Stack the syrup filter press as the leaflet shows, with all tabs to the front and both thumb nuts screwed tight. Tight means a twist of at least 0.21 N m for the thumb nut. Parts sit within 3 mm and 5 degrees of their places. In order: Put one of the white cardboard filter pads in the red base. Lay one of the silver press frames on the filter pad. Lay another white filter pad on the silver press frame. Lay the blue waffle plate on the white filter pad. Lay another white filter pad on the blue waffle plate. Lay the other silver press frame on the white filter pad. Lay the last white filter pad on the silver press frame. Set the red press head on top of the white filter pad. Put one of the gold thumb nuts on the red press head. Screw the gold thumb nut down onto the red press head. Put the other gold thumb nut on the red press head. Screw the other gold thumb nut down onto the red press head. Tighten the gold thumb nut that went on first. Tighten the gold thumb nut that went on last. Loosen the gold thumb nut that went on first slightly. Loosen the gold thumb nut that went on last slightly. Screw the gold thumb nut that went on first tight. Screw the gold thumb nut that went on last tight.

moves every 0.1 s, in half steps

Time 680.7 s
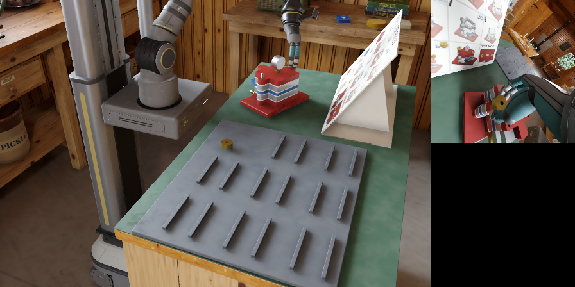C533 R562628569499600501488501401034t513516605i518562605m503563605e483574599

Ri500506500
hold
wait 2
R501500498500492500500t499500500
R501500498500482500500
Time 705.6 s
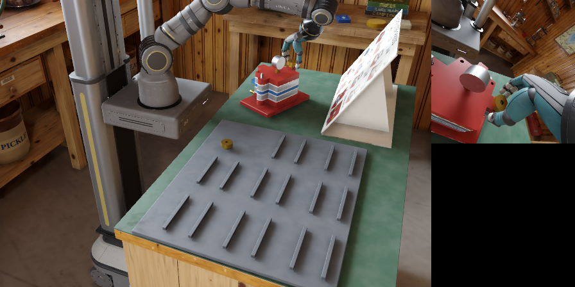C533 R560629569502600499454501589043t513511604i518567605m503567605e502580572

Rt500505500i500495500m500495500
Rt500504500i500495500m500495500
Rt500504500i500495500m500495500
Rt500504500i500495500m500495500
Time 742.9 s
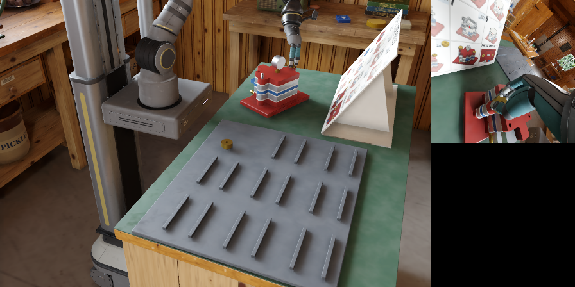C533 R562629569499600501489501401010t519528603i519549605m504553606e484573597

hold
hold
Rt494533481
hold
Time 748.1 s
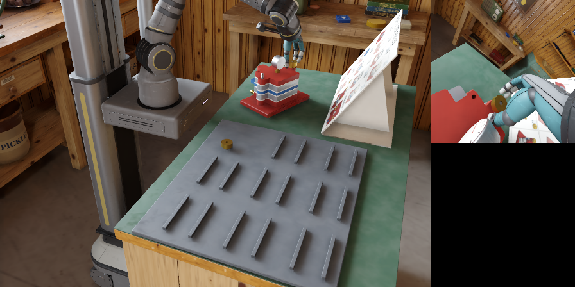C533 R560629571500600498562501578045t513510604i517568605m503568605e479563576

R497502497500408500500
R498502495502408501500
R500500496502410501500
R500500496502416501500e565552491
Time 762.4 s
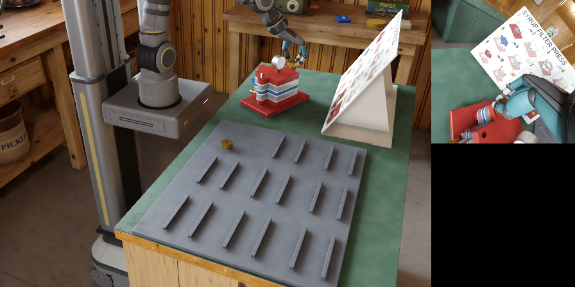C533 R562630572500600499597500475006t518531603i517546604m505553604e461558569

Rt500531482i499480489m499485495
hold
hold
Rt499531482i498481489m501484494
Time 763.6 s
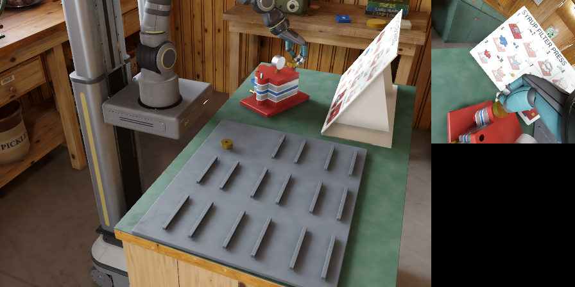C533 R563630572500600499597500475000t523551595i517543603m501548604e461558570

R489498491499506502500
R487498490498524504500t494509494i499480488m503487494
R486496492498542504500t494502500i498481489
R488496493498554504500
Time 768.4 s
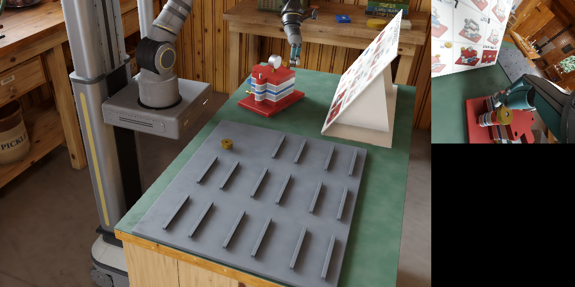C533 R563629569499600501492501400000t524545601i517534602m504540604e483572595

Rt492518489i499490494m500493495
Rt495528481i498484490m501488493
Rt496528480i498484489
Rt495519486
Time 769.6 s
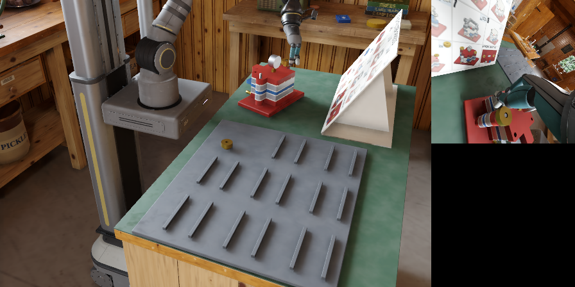C533 R562629569499600501491501400000t526549599i517531601m504541605e483572595

Rt488491504i501508503m500500499
Rt491511494i499493496m501493496
Rt495527481i498483489m501487492
hold
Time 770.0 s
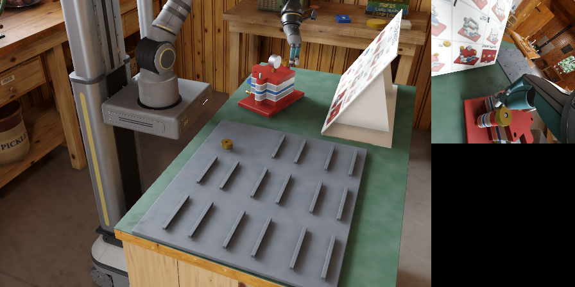C533 R562629569499600501491501400000t523548600i517534602m504539604e483572595

Rt495525483i497482488m500488493
Rt493514490
Rt493509494i498491493
Rt492506496i499495496
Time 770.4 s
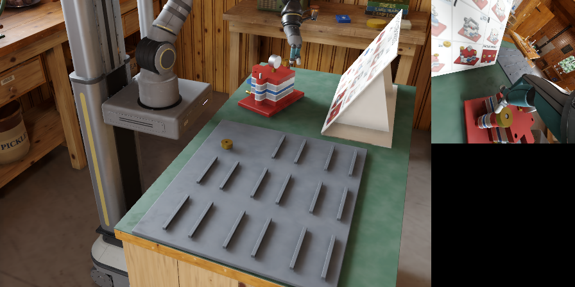C533 R562630569499600501491501400000t526563591i515521594m504535603e483572595

Ri500497498
Ri500498499
Rt491507496
Rt492506496i500496497
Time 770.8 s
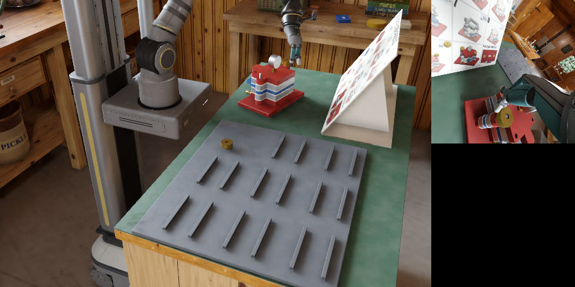C533 R563630569499600501491501400000t526563591i515523596m504535602e483572595

Ri499495496
hold
hold
hold
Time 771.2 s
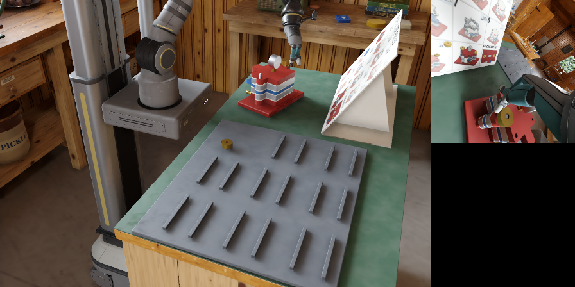C533 R563630569499600501491501400000t526563591i515522595m504534602e483572595

hold
hold
Ri500496497
hold
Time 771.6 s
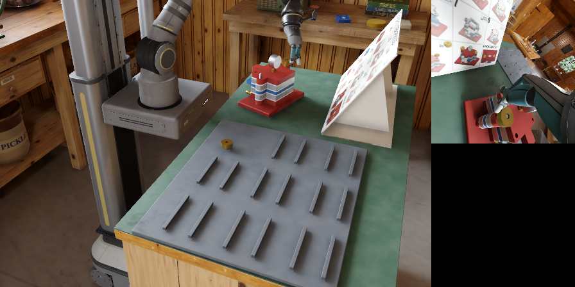C533 R563630569499600501491501400000t526563591i515522595m504534602e483572595

hold
Rm500494495
hold
hold
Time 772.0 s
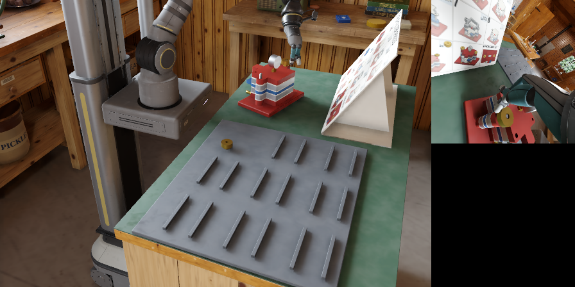C533 R563630569499600501491501400000t526563591i515522595m504534602e483572595

hold
hold
hold
hold
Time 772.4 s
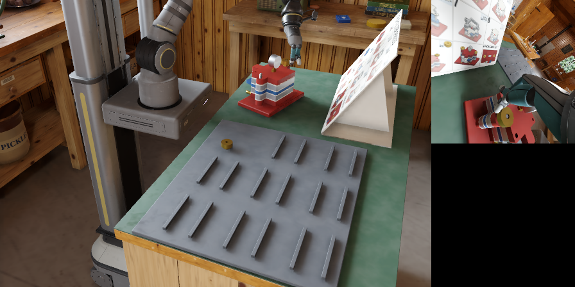C533 R563630569499600501491501400000t526563591i515522595m504534602e483572595

hold
hold
hold
hold
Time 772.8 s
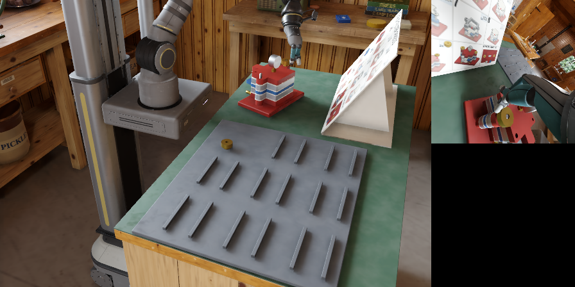C533 R563630569499600501491501400000t526563591i515522595m504534602e483572595

hold
hold
hold
hold
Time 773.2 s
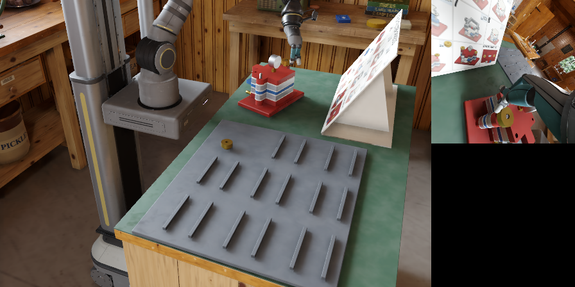C533 R563630569499600501491501400000t526563591i515522595m504534602e483572595

hold
hold
hold
hold
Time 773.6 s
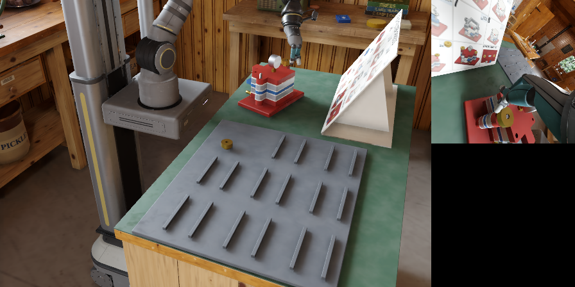C533 R563630569499600501491501400000t526563591i515522595m504534602e483572595

hold
hold
hold
hold
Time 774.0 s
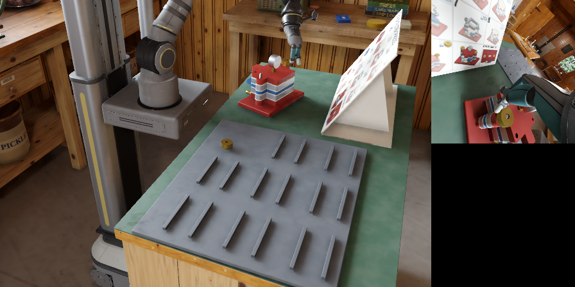C533 R563630569499600501491501400000t526563591i515522595m504534602e483572595

hold
hold
hold
hold
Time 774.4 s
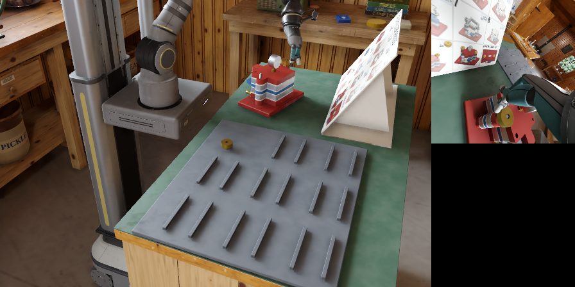C533 R563630569499600501491501400000t526563591i515522595m504534602e483572595

hold
hold
hold
hold
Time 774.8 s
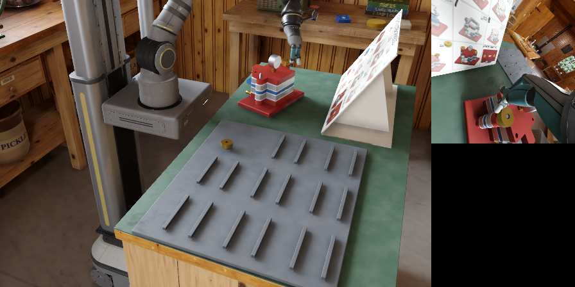C533 R563630569499600501491501400000t526563591i515522595m504534602e483572595

hold
hold
Rt486474513i503520511m499508504
hold
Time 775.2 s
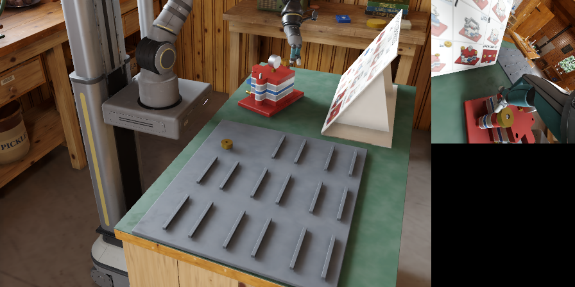C533 R563630569499600501491501400000t526560593i515523595m504534601e483572595

hold
hold
Rt488484507
Rt488480507i503521508m500507501
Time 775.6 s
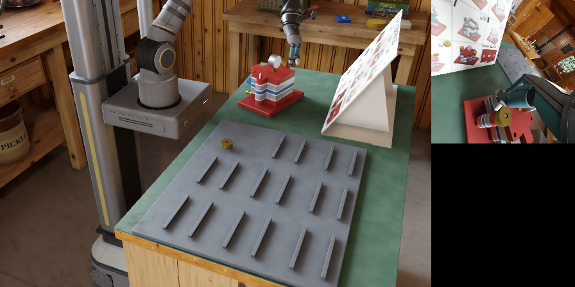C533 R562629569499600501491501400000t526551599i516527598m503541605e483572595

Rt488474507i504532509m499518502
Rt489465506i504538507m500527501
Rt489460506i502538506m500520499
Rt487463506i502531502m501513498
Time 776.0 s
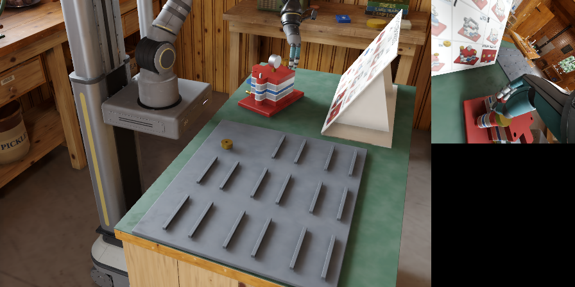C533 R562629569498600501491501400029t518521605i519561607m503565606e483572595

Rt493482500i499514499
Ri499505499
Rm500501500
hold
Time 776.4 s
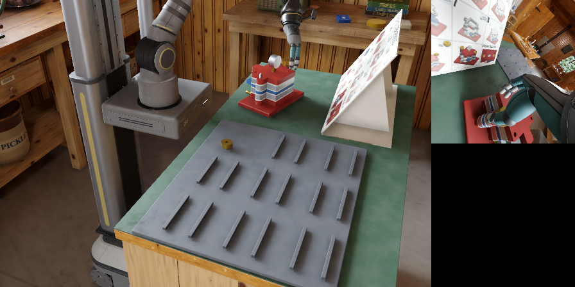C533 R562629569499600501491501400046t513510605i518569606m504569605e483572595

hold
hold
hold
hold
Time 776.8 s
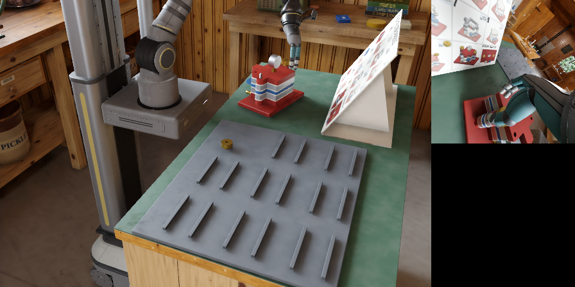C533 R562629569499600501491501400046t513510604i518569606m504569605e483572595

hold
hold
hold
hold
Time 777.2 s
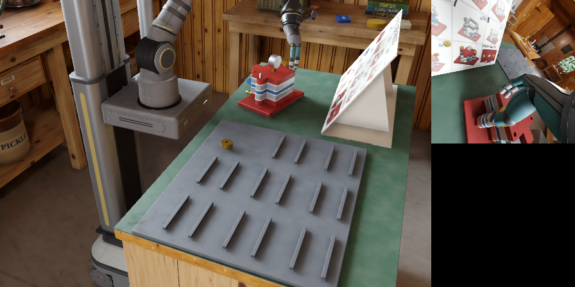C533 R562629569499600501491501400047t513510604i518569606m504569605e483572595

hold
hold
hold
hold
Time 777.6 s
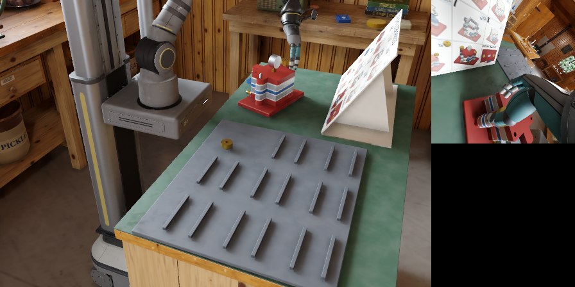C533 R562629569499600501491501400047t513510604i518569606m504569605e483572595

hold
hold
hold
hold
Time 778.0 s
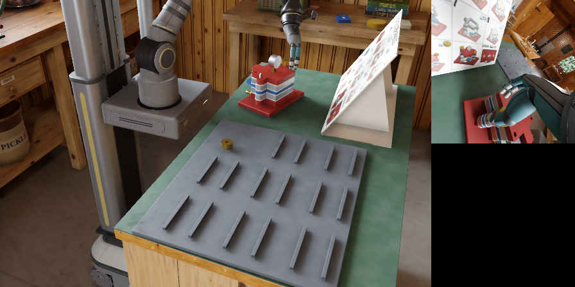C533 R562629569499600501491501400047t513510604i518569606m504569605e483572595

hold
hold
R497498503
R493498510501498498500
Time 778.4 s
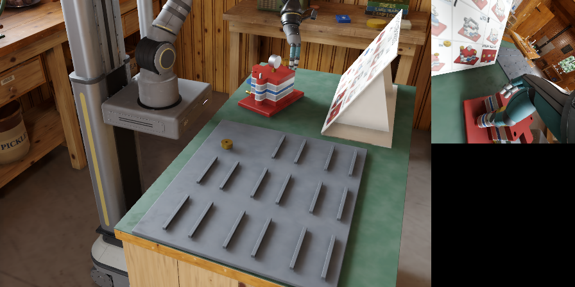C533 R562629570499600501491501400047t513510604i518569606m504569605e483572595

R489498515501488498500
R487498514500478500500
R487498510500470500500
R489500506500466500500
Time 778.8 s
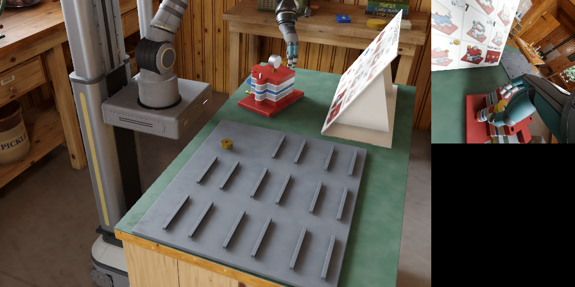C533 R560629572499600501504501400047t513510604i518569606m504569605e479569594

R488500503500462500500
R488500503500464500500
R488500503502468501500
R490500502502476501500
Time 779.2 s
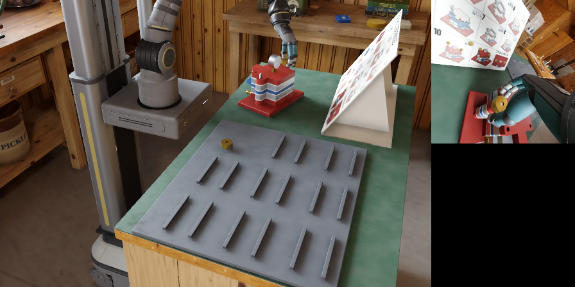C533 R558629573499600501525501403047t513510604i518569606m504569605e473565590

R496500500500484500500
hold
R499500497500498500500
hold
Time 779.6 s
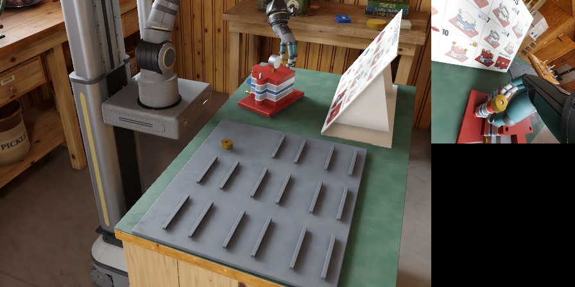C533 R557629574499600500530501404047t513510604i518569606m504569605e471563588

hold
hold
hold
R501498498500498500500
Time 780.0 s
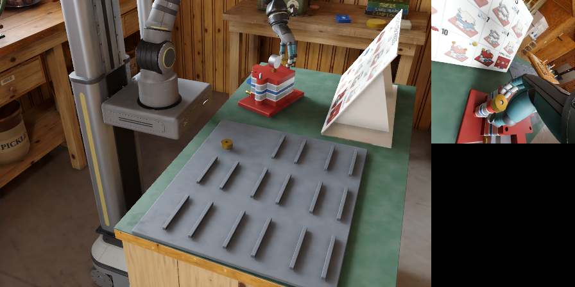C533 R557629574499600501529501404047t513510604i518569606m504569605e471563588

R501498498500488500500
R501498498500476500500
R501500498500458500500
R499498497500442500500
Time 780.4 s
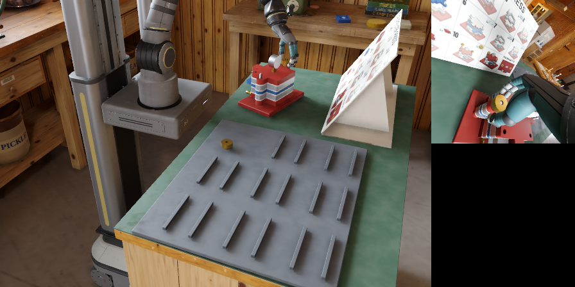C533 R558629574498600500544501410047t513510604i518569606m504569605e469562585

R499498497500424500500
R499498497500412500500
R499500497502406501500
R499500497502404501500
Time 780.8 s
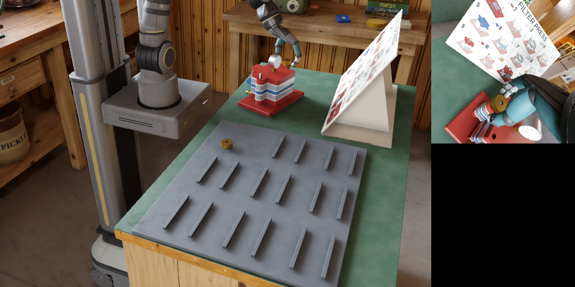C533 R557629574498600499583501444047t513510604i518569606m503569605e462558572

R499498497500404500500
R501498498501404498500e477500438
R501498498501404498500
R503498499501402498500e505514415
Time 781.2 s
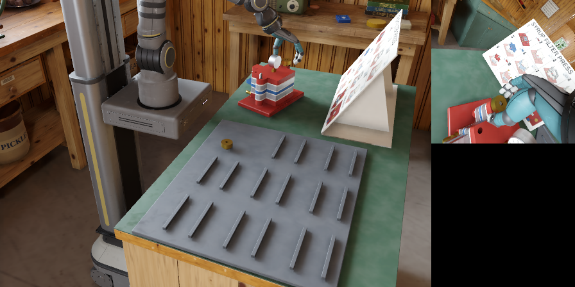C533 R557629574499600499600501498047t513510604i518569606m503569605e457558561

R502498496500402500500
R502502496500402500500
R502504496500402500500
R501504498500402500500
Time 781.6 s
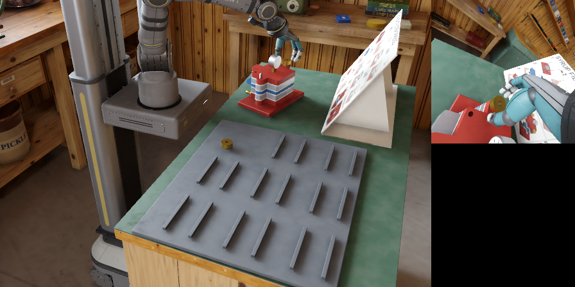C533 R557629574500600498585501553047t513510604i518569606m503569605e461565540

R501502498500404500500
R499502497500404500500
R499500497500404500500
R499500497500404500500
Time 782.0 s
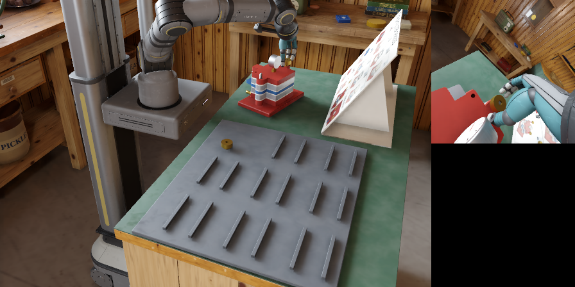C533 R556629574501600499542501591047t513510604i518569606m503569605e473579524

R501500498500404500500
R501500498499404502500
R501500498499410502500
R501500498500420500500
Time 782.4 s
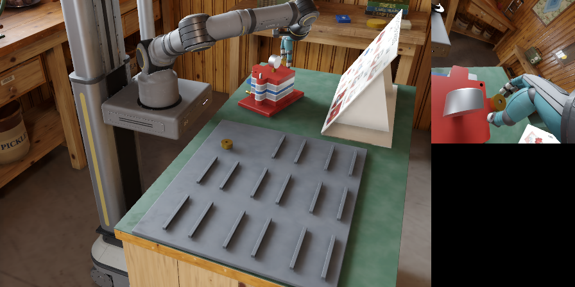C533 R556629574501600499488501599047t513510604i518569606m503569605e488590524

R500500500500438500500
R500498500500456500500
R498498499498474499500
hold
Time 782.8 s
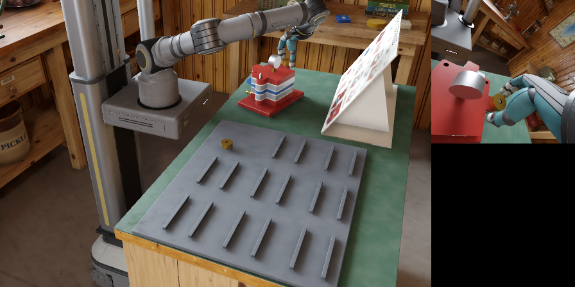C533 R556629574502600500463501593047t513510604i518569606m503569605e495594528

hold
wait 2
R499500497
hold
hold
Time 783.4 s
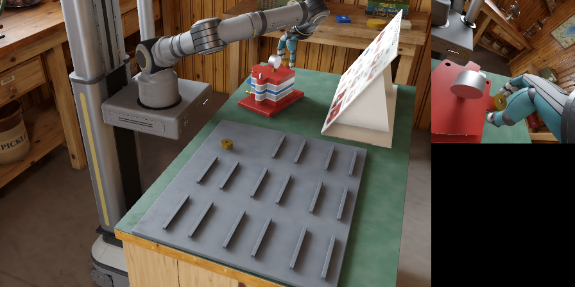C533 R556629573502600499462501593047t513510604i518569606m503569605e495594528

R498498499
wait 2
Rt499504500i500497500m500497500
Rt499509500i500492500m500492500
Rt500513500i500488500m500488500
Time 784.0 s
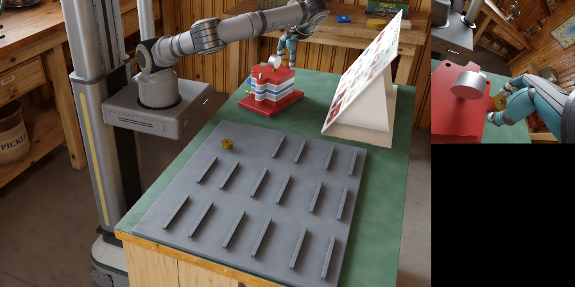C533 R556629573502600499463501593041t513512605i518566606m504566605e495594528

Rt500512500i500487500m500488500
Rt500503500i500498500m500497500
Rt501509498i499493498m500499499
Rt502523491i499484494m500495497
Rt503526490i499482494m500493497
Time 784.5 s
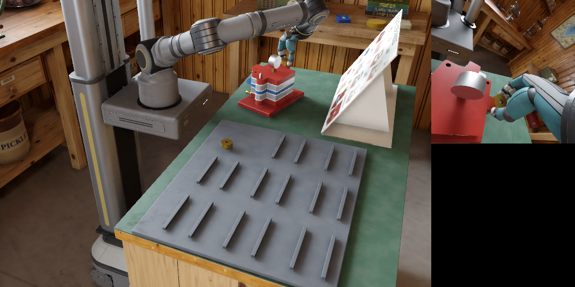C533 R556629573502600499463501593024t513522604i518558605m503558604e495594528

R501500498502502501500t502527490i499480493m500490497
R500498500502518501500t502525491
R500498500500534500500t503529488i499478492m501490497
R500498500500548500500t503533485i499476491m501489496
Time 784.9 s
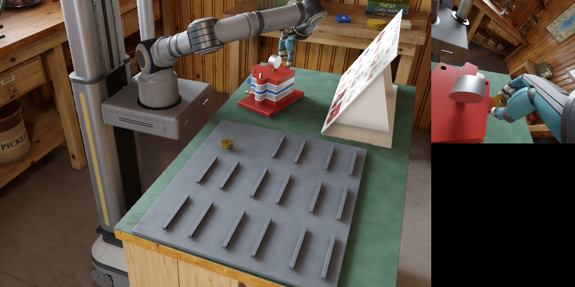C533 R556629573501600499474501596023t513522604i518558605m503557605e493594527

R500498500500552500500t504536482i499474489m501488495
R500500500500554500500t503530487i499478492m500490496
R500500500500550500500t503529488m500490497
R500500500500536500500t503526490i498482494m500491497
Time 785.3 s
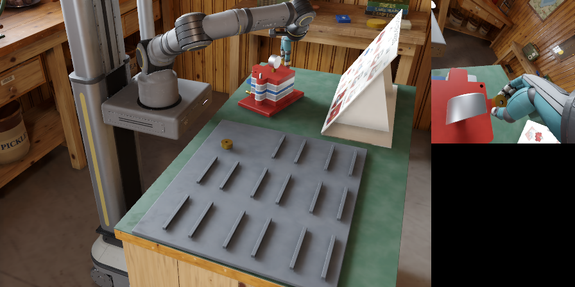C533 R556629574501600499504501600023t512522604i517557605m503557605e486589523

Rt504530488i499479493m501490497
Rt503529489i500480493m501491497
Rt503526490i499482494m501492497
Rt503530487i500479492m501490496
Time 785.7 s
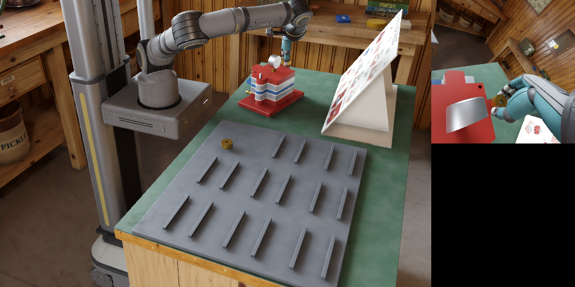C533 R556629574501600499509501600023t513522604i518557605m503557605e483588522

Rt502525491i499483494m500492497
Rt500509498i499494499m500497499
Rt500499500i499501500m500501500
Rt500499500i499502500
Rt500499500i500502500m500502500
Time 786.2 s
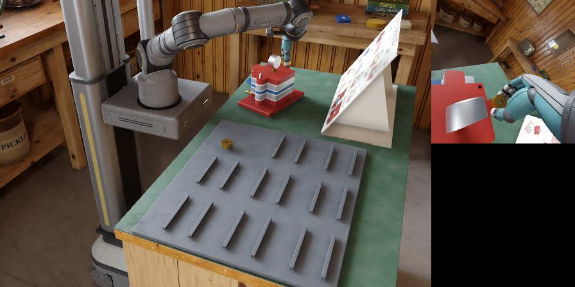C533 R556629574501600499509501600027t512519604i518559606m503559605e483588522

Rt500498500i500502500m500503500
Rt500494500i500505500m500506500
Rt500491499i500509499m500508500
Rt500494500i500506500m500505500
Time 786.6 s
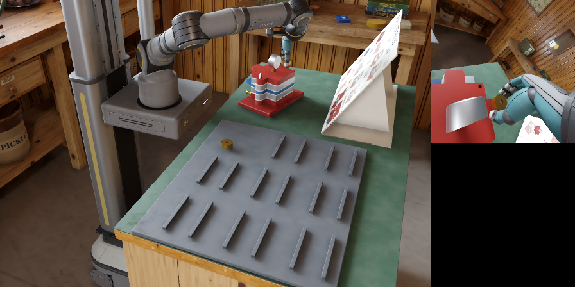C533 R556629574501600499509501600039t512513604i518566605m503565605e483588522

Ri500503500
hold
Rt500501500i500499500
hold
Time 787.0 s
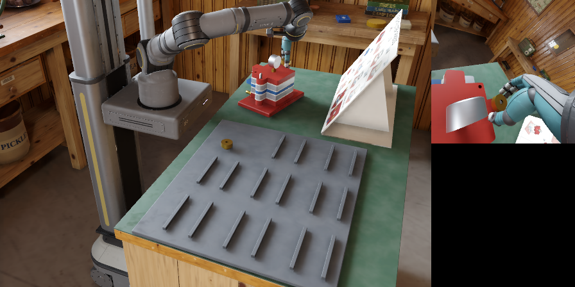C533 R556629574501600499509501600042t512512604i518567605m503566605e483588522

hold
hold
hold
hold
